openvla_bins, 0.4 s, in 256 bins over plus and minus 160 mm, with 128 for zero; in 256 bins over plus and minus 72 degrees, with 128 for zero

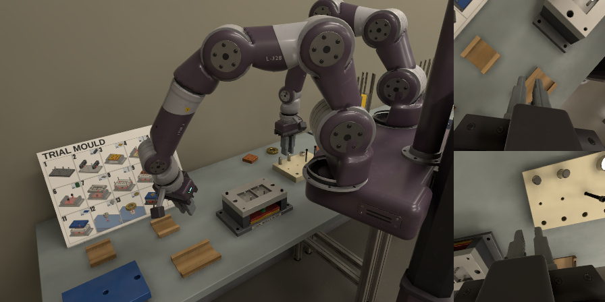R 232 -1 1149, 5 90 44, 86 -26 44, 18. L -107 156 817, 23 65 73, 90 15 -41, 14. Base. Camera 644, -5 -90 -44

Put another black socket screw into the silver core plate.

158 115 151 127 103 116 50 128 128 128 128 128 128 39 128 128 128
